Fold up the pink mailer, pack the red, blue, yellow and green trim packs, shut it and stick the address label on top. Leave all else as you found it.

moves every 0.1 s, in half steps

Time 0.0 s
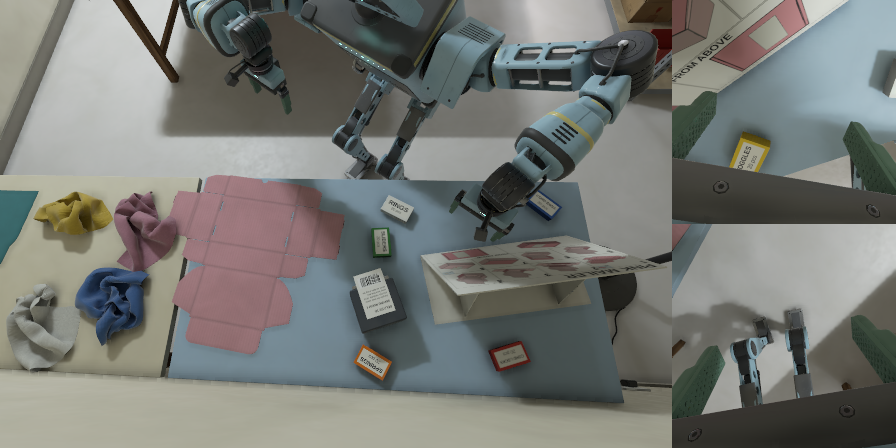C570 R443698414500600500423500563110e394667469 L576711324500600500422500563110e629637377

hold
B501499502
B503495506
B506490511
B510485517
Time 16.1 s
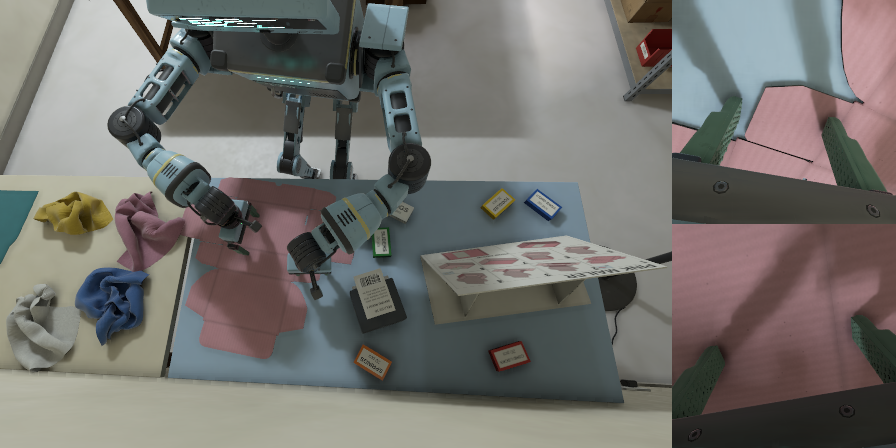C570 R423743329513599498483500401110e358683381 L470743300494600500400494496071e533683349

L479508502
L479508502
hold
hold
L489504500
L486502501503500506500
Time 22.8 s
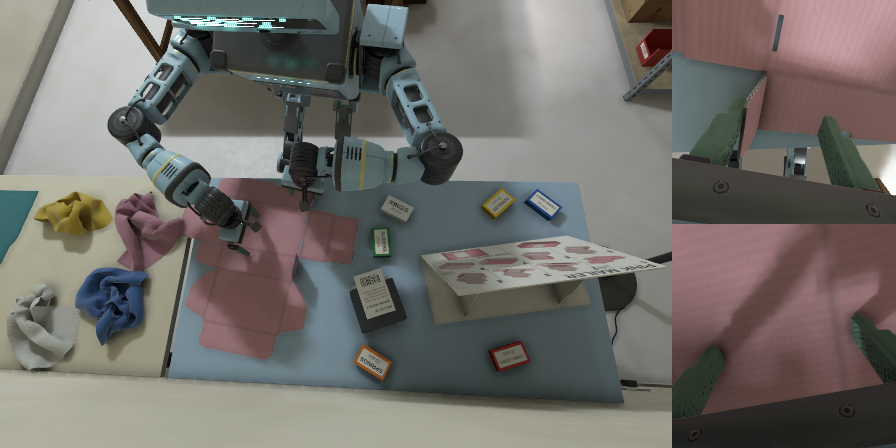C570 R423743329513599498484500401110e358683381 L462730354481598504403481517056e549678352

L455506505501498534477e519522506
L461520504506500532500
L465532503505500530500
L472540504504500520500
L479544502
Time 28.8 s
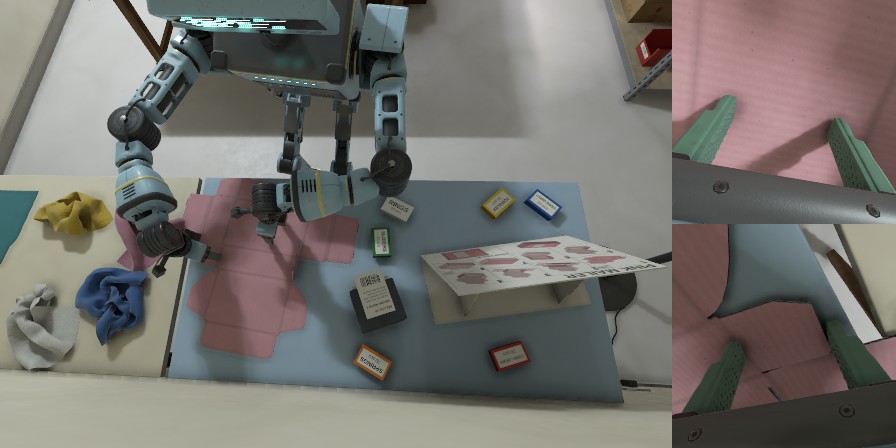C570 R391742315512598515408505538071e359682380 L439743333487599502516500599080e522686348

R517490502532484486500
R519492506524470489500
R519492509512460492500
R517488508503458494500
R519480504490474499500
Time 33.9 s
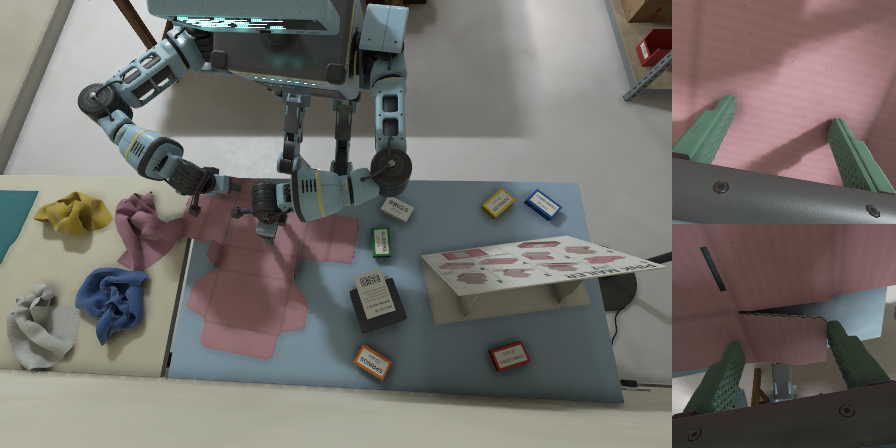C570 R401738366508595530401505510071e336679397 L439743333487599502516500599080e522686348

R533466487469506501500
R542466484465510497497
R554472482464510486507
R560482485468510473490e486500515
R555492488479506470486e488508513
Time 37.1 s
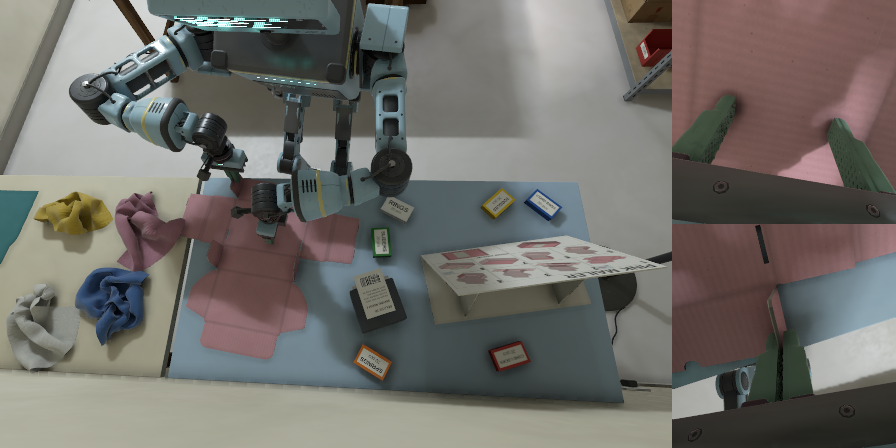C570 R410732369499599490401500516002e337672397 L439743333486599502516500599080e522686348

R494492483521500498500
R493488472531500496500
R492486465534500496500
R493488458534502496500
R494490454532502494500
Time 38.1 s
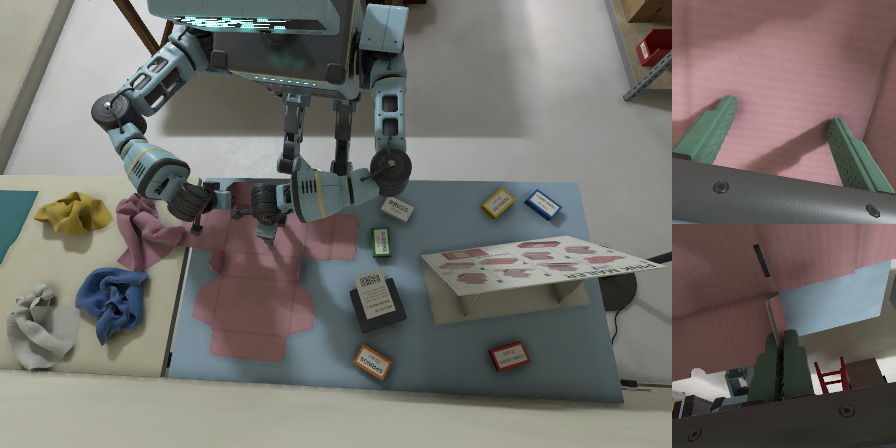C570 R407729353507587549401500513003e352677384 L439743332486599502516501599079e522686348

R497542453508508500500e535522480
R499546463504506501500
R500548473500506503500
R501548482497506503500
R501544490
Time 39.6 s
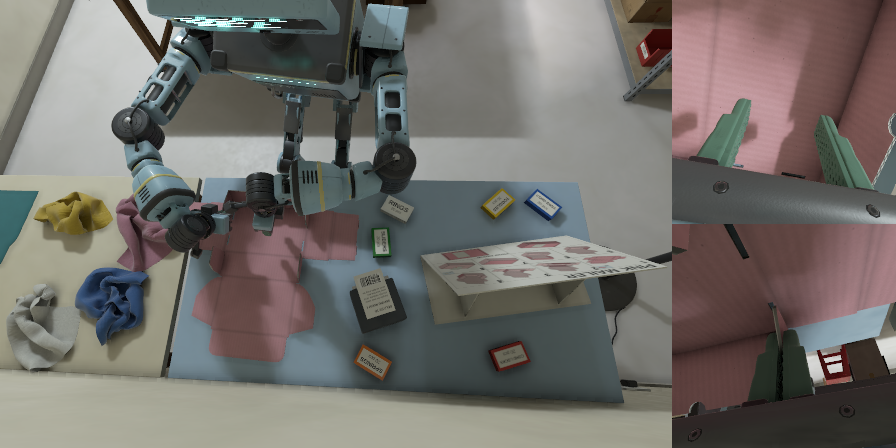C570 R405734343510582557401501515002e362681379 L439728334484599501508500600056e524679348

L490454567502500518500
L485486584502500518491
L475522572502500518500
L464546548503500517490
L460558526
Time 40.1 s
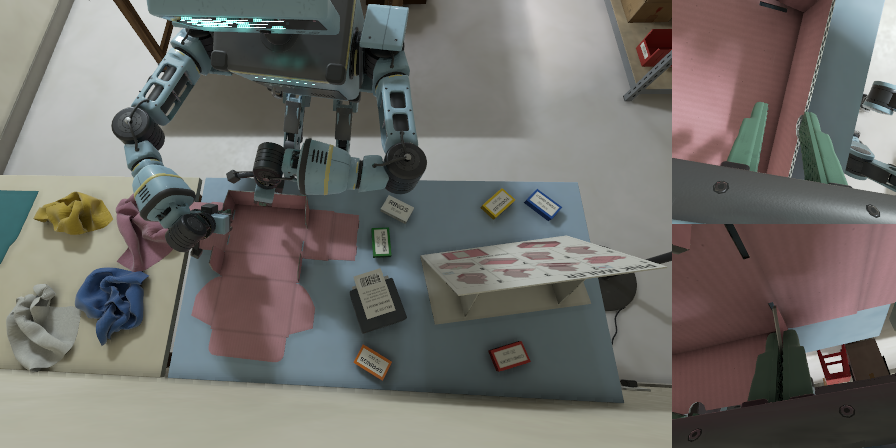C570 R405734344509582557401501515002e362682379 L434726351467594502508501600026e528682348

L465556511502502504490
L462564506e470528500
R494504495501502499500 L493504493501500499504 B500500500
R496504496
hold
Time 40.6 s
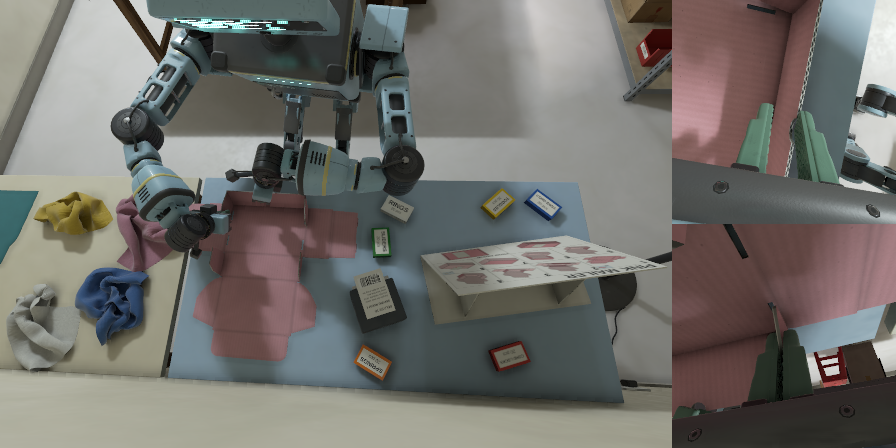C570 R404734343508582556401501514002e361681379 L432726352467594504509499600021e528683348

hold
R503504503501500501500
hold
L499504499500500500509
L499498501
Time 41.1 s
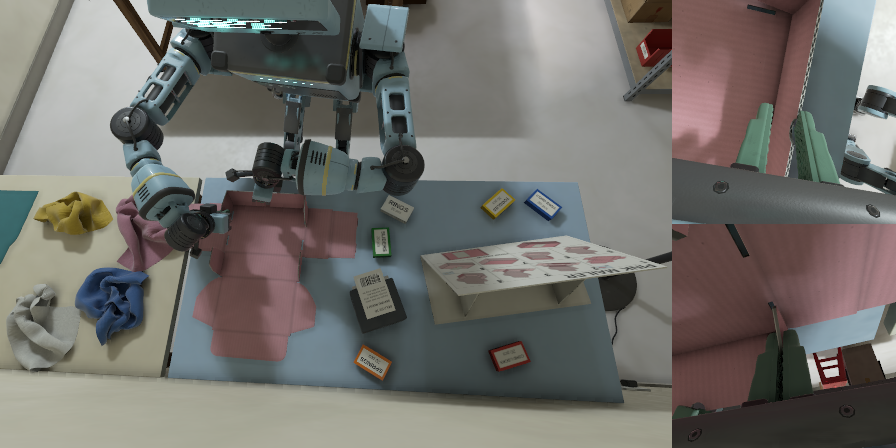C570 R404734343508583556401501513002e361681379 L432726353466594504509499600028e528683348

L500494506494498500505
L499490507480496501500
L498500509473496502500
L489516506476496502500
L482532499485498502493
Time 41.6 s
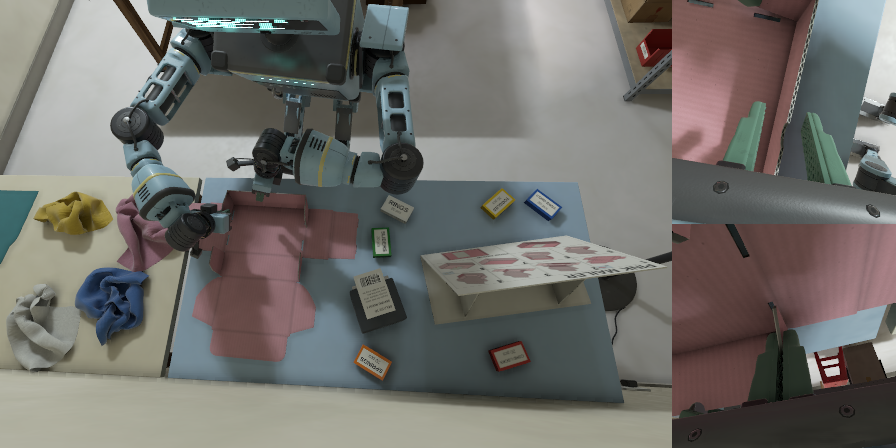C570 R405734343508582556401501513002e361681379 L431726355465593488506515599033e526681348

L479542494493500502500
L483544492497500500482
R500504500 L488532495
L496518496
hold
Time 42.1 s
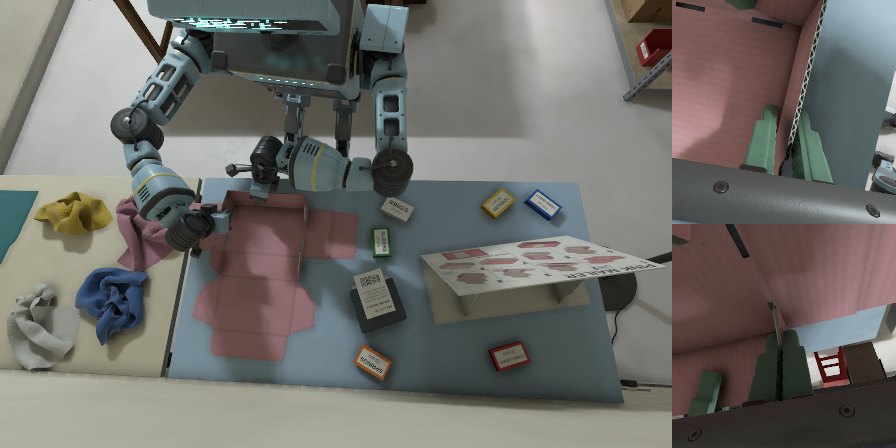C570 R405734343508582556401501514002e361681379 L427735353465592484506519598014e523686348

hold
L500500500500498500486
Le497492500
hold
hold
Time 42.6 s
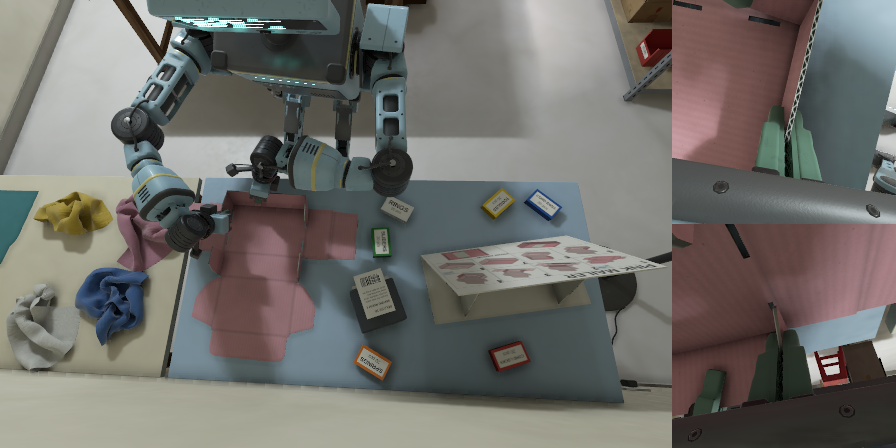C570 R405734343508582557401501514002e362681379 L427736353465592484506520598003e522685348

R501504501 L500500497
hold
hold
R500500500500500500500
hold
hold
hold
R500500500
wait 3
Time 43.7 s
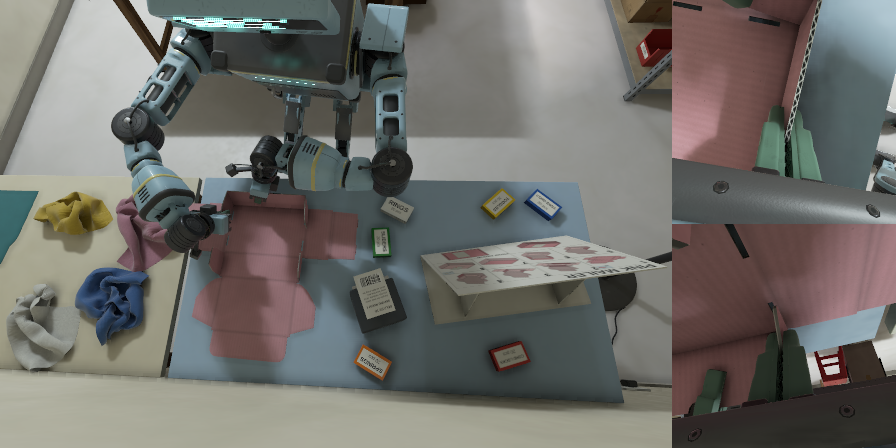C570 R404734343509582557401501514002e362681379 L427736353465592484506520598003e522685348

R500500500500500500515 L500506500
R500500500500500500514 L499510499503498500500
L499512499507500501500
L500516497511500500500
L498518496516500501500
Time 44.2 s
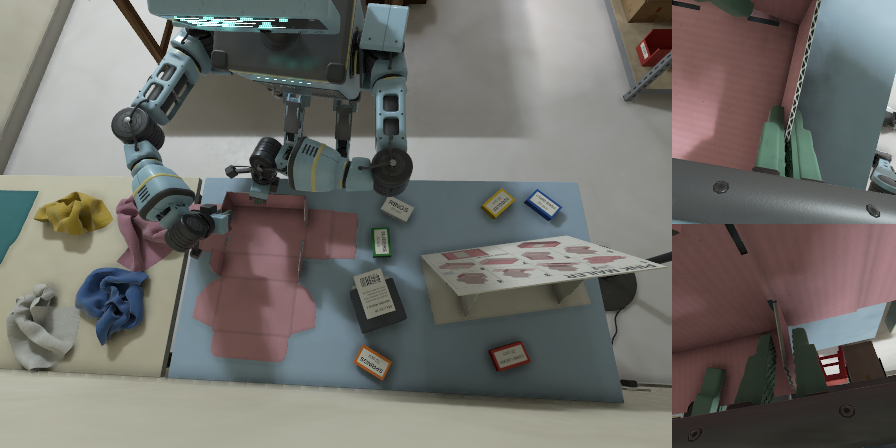C570 R405734343508582557401501514016e362681379 L427736353466593486506517598002e522685348

L498520496520498499500
L498522496521498501500
L498522496521498501500
hold
L499524499507498501500
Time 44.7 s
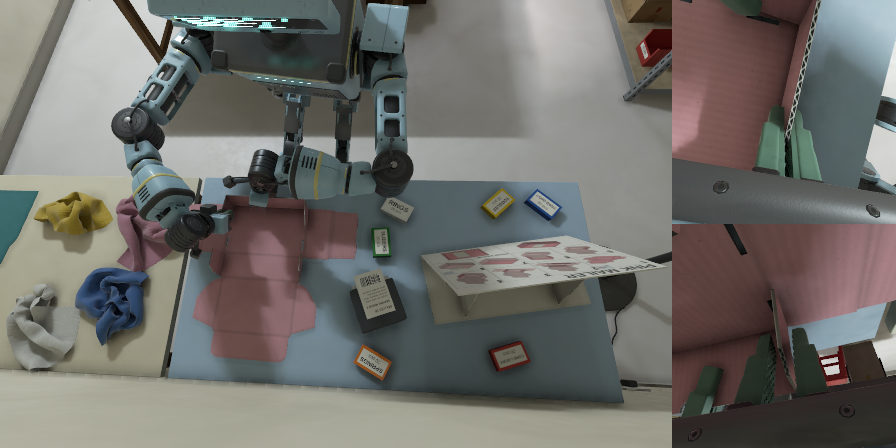C570 R404734343508582557401501514016e362681379 L427736352466594500506502600002e523687348

hold
L499524501
hold
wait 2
R498502496499500501500
hold
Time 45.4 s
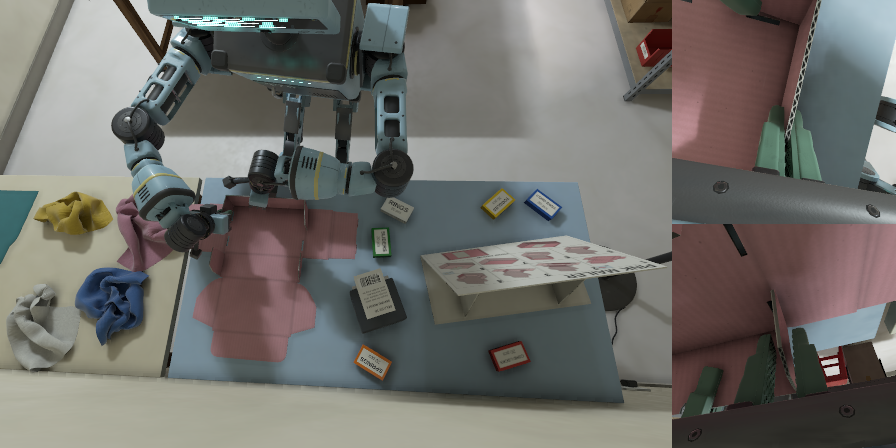C570 R404734343508582556401500514016e362681379 L427736352466594500506502600002e523687348

hold
hold
R499468475490494502511e510460498
R497436451477486501524e518432495
R493434442470468497500e520446494
R488458445469448493521e514464497
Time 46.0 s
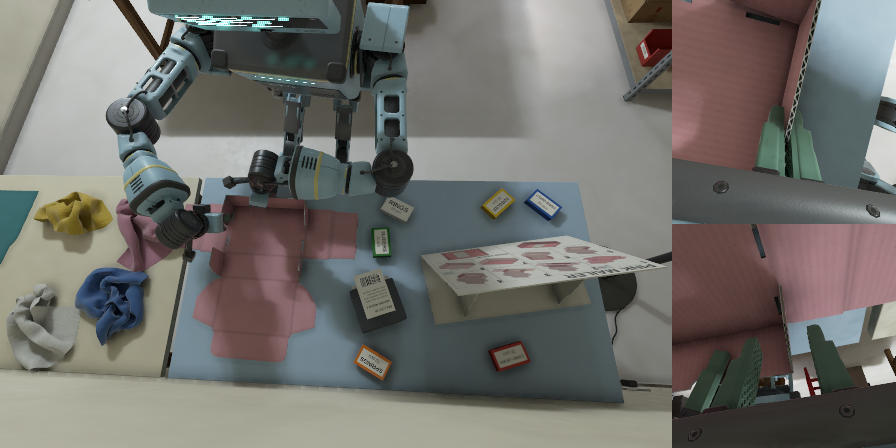C570 R404724335502590544400502501040e365671378 L427736352466594500506502600002e522687348

R488476448468432487500
R489484447467422483518
R492492449467416483500
R492492449468414484516e478490512
R495496446473414486500e485492508
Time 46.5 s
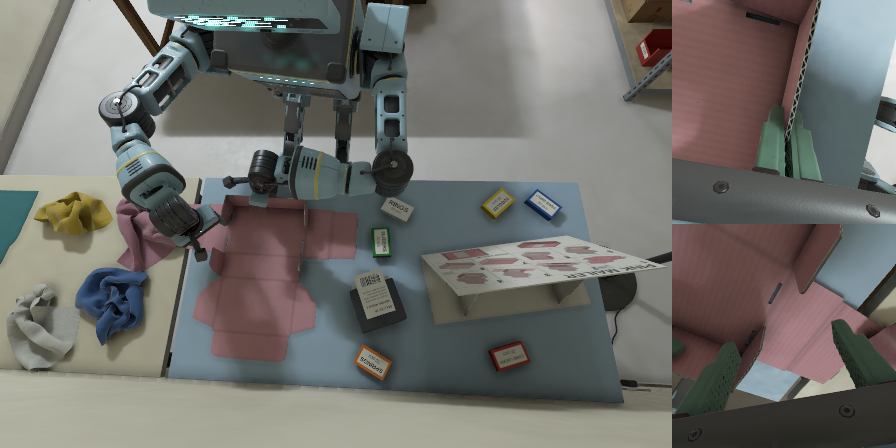C570 R401719321495599512427505432086e363667379 L427736352466594500506502600002e523687348

R498504443478414485510 Le501512501
R498520438487414491500
R500538438496420496496
R503570459500448500500
R501584484500476500493
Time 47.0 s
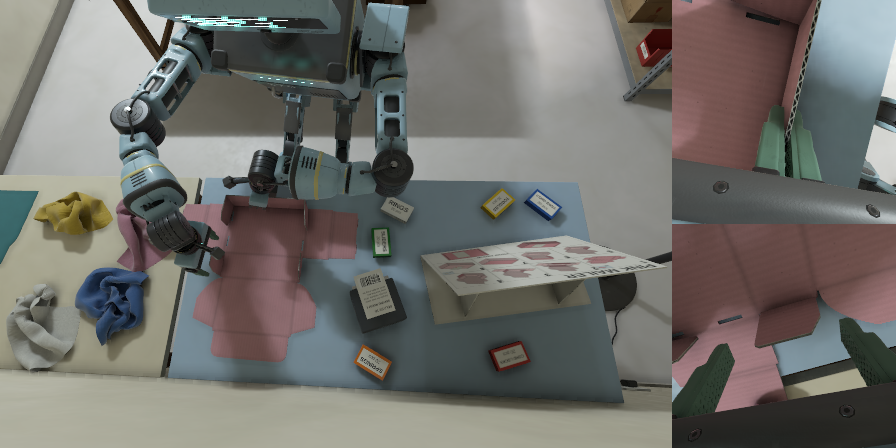C570 R402727307499600500489500401092e369673376 L427736352466594500506502600002e522687348

R500564506
R501530517
R501508520
R501500520500500500500
R502492521
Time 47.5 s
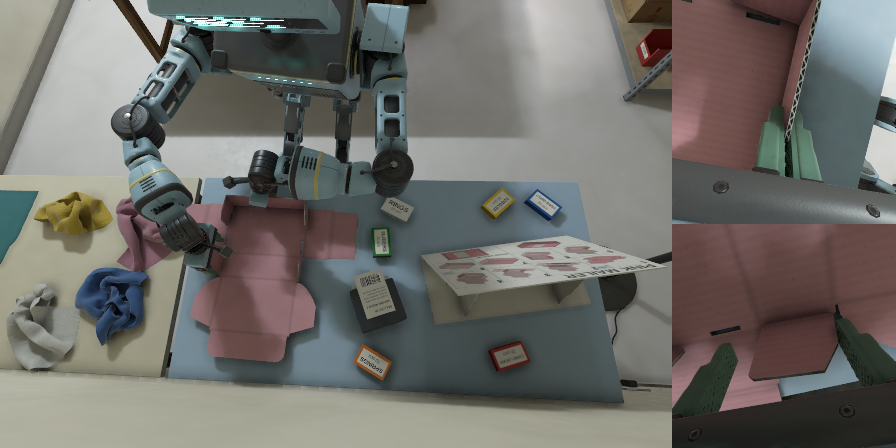C570 R402735310499600499493499400086e364677377 L427736352466594501507502600002e523687348

R501484523503500500496
R502480527503500500506
R503478532506500500504
R504480539508500500500e483482509
R504484542511500500500e486482509
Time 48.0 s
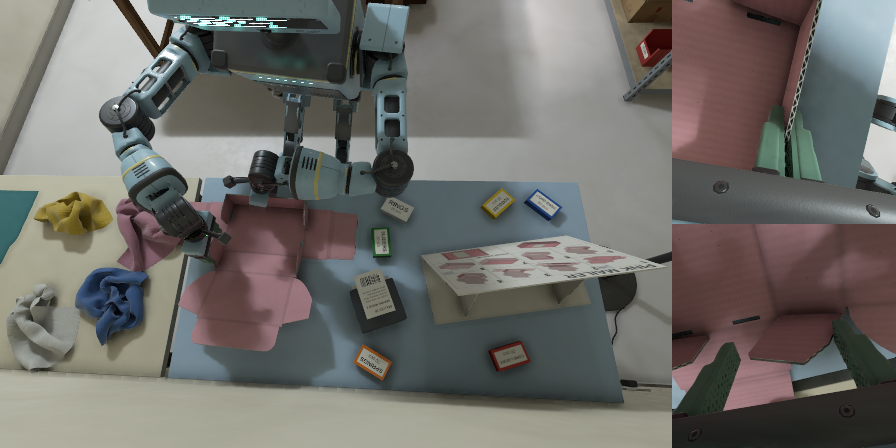C570 R402728316499600497493497400081e359673380 L427736352466594502507501600003e523687348

R505490548514500499500
R503496549514500499506
R503506549514500499500
R505512548513500498507
R503518547
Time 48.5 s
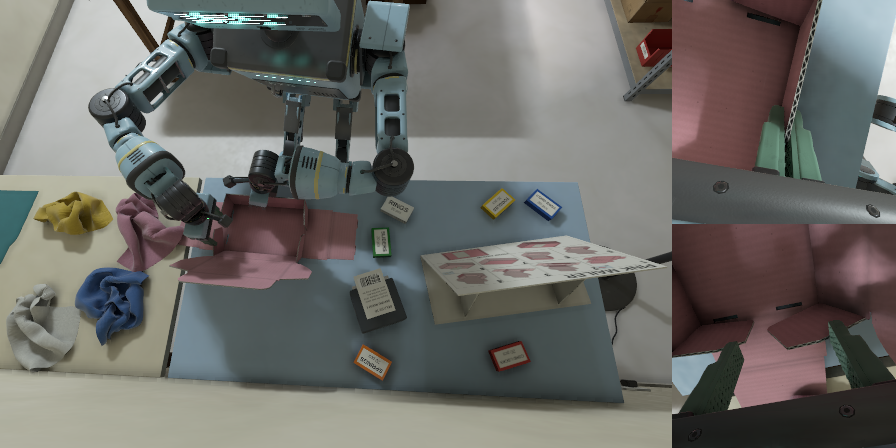C570 R404724328499600503493503400074e353671384 L427736352466594501507501600003e523687348

R500524541
R498528531506500500500
R498530523501500501497
R499532513499500501500e488508508
R502530504499502499500e494502503
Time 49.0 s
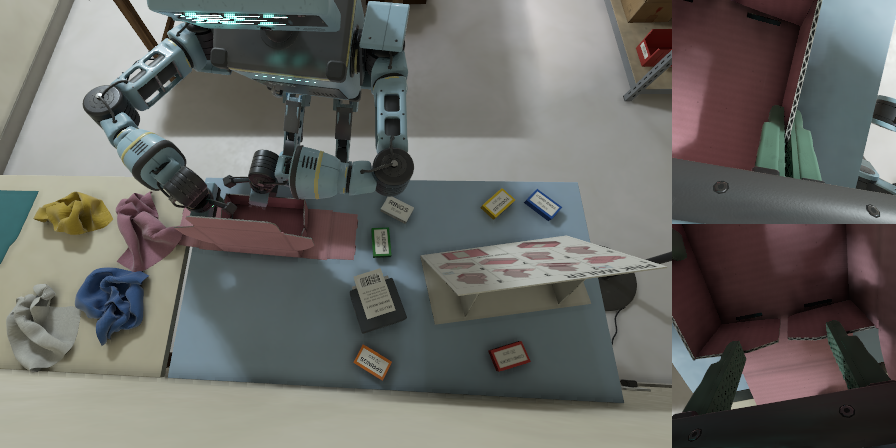C570 R404727335499600500493500400071e348672387 L427736352466594501507501600003e523687348

Re496510502
R502528504503500500500 L498524496500496500500
hold
hold
R501528501 L500512497
R501528499 L500504497500496500520
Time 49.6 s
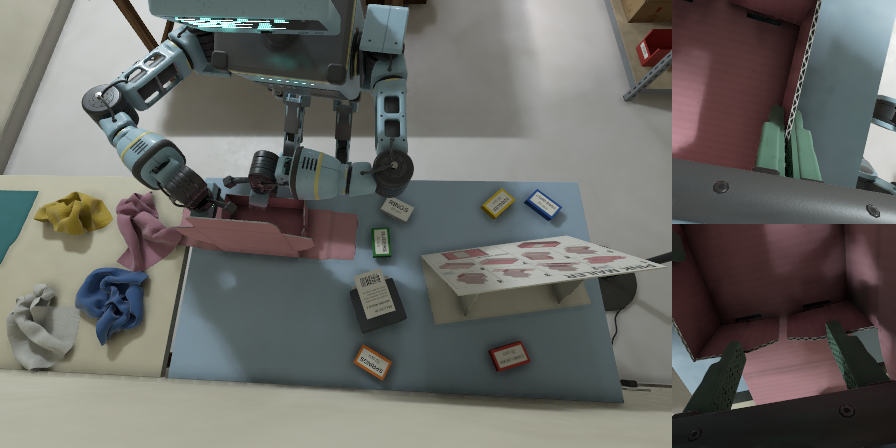C570 R404727335499600500493500400070e348671387 L427736352466594502508501600003e523688348

L500500497
L503490497500496500523
R500528500 L520456496500498497500
R500528500503500500505 L542426493501496493497e527448500
R500526500 L567430483504480487500e541444503
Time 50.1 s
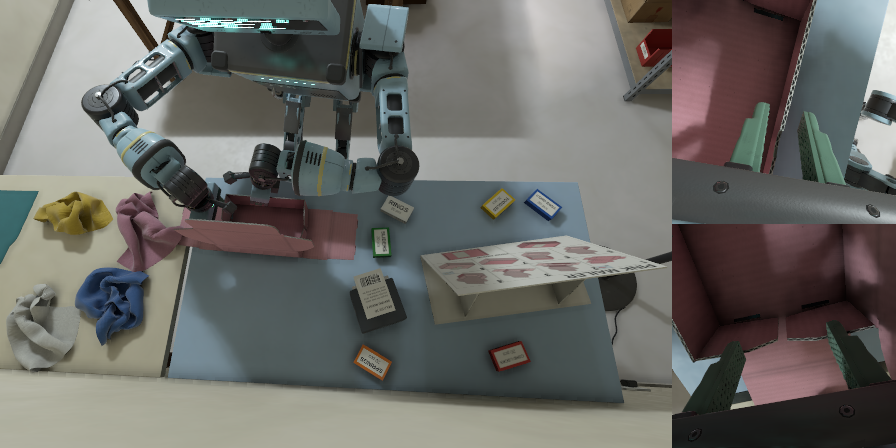C570 R404726335499600499493499400075e348671387 L432726352468595501505501600024e526682348

R500526500503500500505 L585454475506460481493e553454505
R500524500 L599474469509444478500e560464509
R501524501 L606480465509434478494
L610488463509432478500
L610494463511432480497
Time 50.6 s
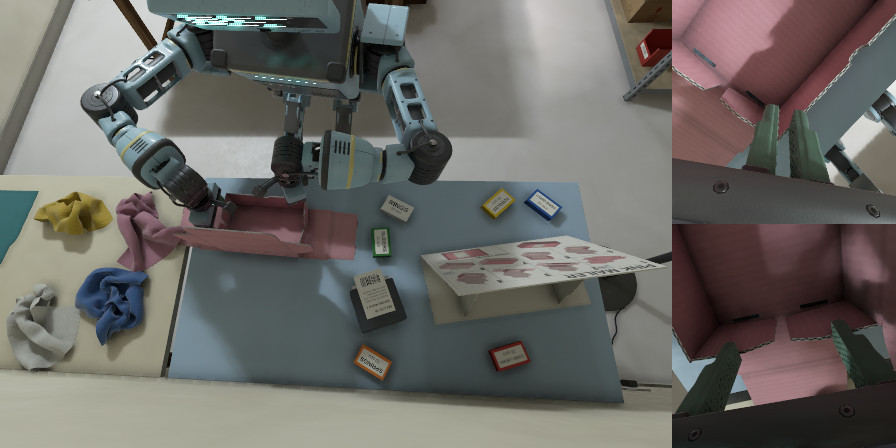C570 R404726334499600499493498400079e348670387 L459718344487599496454497589011e543673351

L609498462509434484500
L606506459508436488500e570494527
L604512458508438494500e569498531
L602514455506440497494
L596522455504446498500
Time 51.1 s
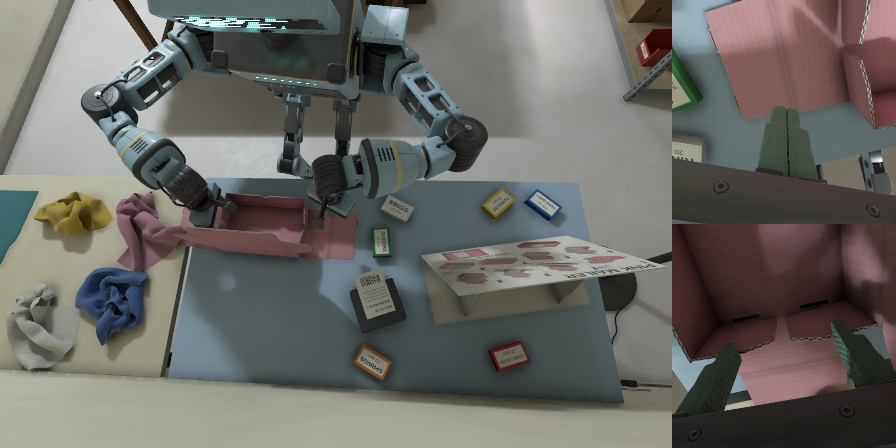C570 R404726334499600499493498400079e348671387 L488719334496600500412497547000e562673359

L588536458504454498500
L574558465503472497500
L557574474501490499500
L532552486e518516513
L511520494
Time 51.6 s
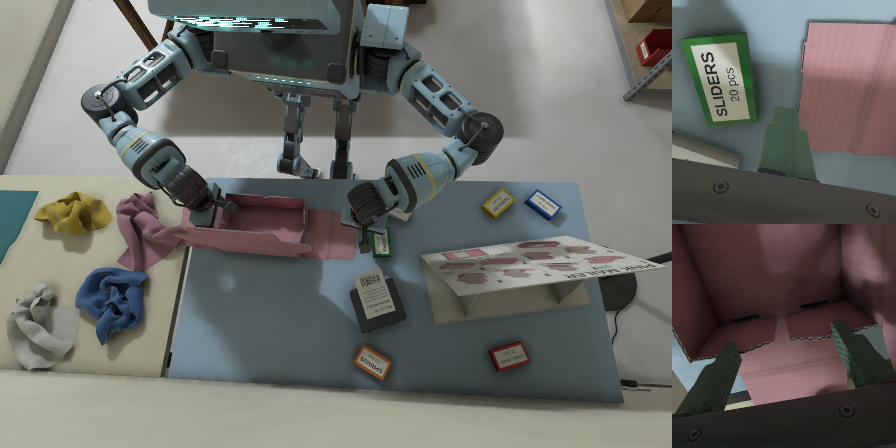C570 R404726334499600499493498400079e348670387 L506733326497600501403497525000e573679366

hold
hold
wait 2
L497498497
hold
L497500497
